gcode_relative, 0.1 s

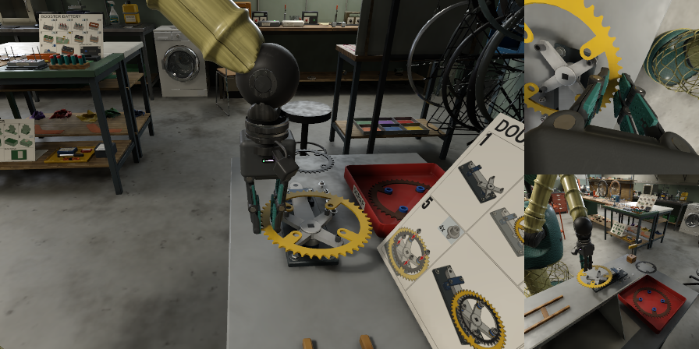R 473 -472 974, -1 -1 -100, -59 80 0, 19. Base. Camera 75 -714 1312, 74 47 -48, 53 -85 0

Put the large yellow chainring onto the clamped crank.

G91 G1 X3.0 Y3.4 Z-5.5 A0.0 B0.0 C0.0 S0.0
